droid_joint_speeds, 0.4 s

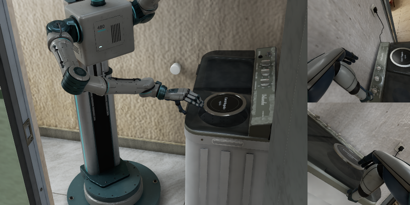R joints 77 18 67 104 -34 55 -88, 491 184 808, 44 42 -80, 58 55 61, 78, tips 15 0 122, 21 94 122, 4 94 123, -12 94 120, -28 94 102. L joints 137 -1 -96 77 -139 121 61, 423 538 1230, 0 0 -100, -100 0 0, 93, tips 15 10 122, 21 -103 119, 4 -105 123, -13 -106 119, -28 -102 98. Torso joints 757. Camera 1835 -871 1952, -71 45 -55, 56 83 -4

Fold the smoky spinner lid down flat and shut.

[-0.03, -0.01, -0.01, -0.03, -0.03, -0.01, 0.02, 0.18, 0.000, 0.000, 0.000, 0.000, 0.000, 0.000, 0.000, 0.000, 0.000, 0.000, 0.000, 0.000, 0.000, 0.000, 0.000, 0.00, 0.00, 0.00, 0.00, 0.00, 0.00, 0.00, 0.00, 0.000, 0.000, 0.000, 0.000, 0.000, 0.000, 0.000, 0.000, 0.000, 0.000, 0.000, 0.000, 0.000, 0.000, 0.000, 0.000]
